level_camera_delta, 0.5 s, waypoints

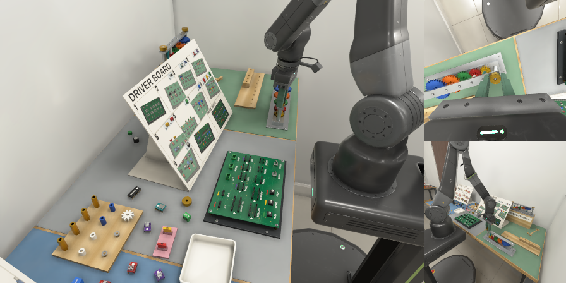R 238 478 828, 0 100 0, -47 0 -88, 25. Camera 1372, 0 62 79, 100 -1 0

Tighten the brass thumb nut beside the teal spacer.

R500500501500469500510
